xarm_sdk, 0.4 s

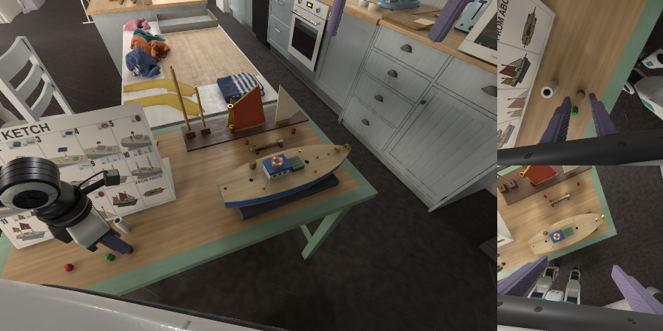R 501 -121 474, 0 0 -100, 0 -100 0, 128. L 263 355 63, 0 -1 -100, -49 -87 0, 36. Base. Head 9 51. Camera 145 12 572, 62 10 -77, 16 -99 0
right.set_servo_cartesian([501.2, -120.9, 473.8, -180.0, 0.0, 0.0])
right.set_gripper_position(850)
left.set_servo_cartesian([263.2, 354.5, 63.2, 179.8, -0.4, -29.1])
left.set_gripper_position(237)
base.move(0.0, 0.0, 0.0)
head.move(9.4, 50.7)

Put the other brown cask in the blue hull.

left.set_servo_cartesian([262.5, 354.0, 47.7, 180.1, -0.2, -29.1])
